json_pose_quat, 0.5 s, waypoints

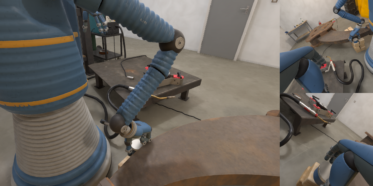R 263 -406 18, 4 -5 -100, 100 0 4, 108, tips 27 8 198, 42 141 200, 11 142 200, -19 64 106. L 590 375 526, 0 -1 -100, -29 96 -1, 154, tips 26 17 196, 37 -167 198, 7 -168 200, -22 -169 194. Camera -245 -802 744, 68 53 -50, 63 -77 4
{"right": {"position": [0.263, -0.406, 0.018], "rotation": [0.034, 0.707, 0.707, -0.003], "gripper": 0.108, "thumb": [0.027, 0.008, 0.198], "index": [0.042, 0.141, 0.200], "middle": [0.011, 0.142, 0.200], "ring": [-0.019, 0.064, 0.106]}, "left": {"position": [0.590, 0.375, 0.526], "rotation": [0.003, 0.146, -0.989, 0.003], "gripper": 0.154, "thumb": [0.026, 0.017, 0.196], "index": [0.037, -0.167, 0.198], "middle": [0.007, -0.168, 0.200], "ring": [-0.022, -0.169, 0.194]}}

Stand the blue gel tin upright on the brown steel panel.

{"right": {"position": [0.260, -0.405, 0.004], "rotation": [0.002, 0.707, 0.707, 0.002], "gripper": 0.092, "thumb": [0.027, 0.015, 0.198], "index": [0.042, 0.130, 0.200], "middle": [0.011, 0.132, 0.200], "ring": [-0.019, 0.065, 0.107]}, "left": {"position": [0.590, 0.373, 0.526], "rotation": [0.003, 0.146, -0.989, 0.002], "index": [0.037, -0.167, 0.199]}}
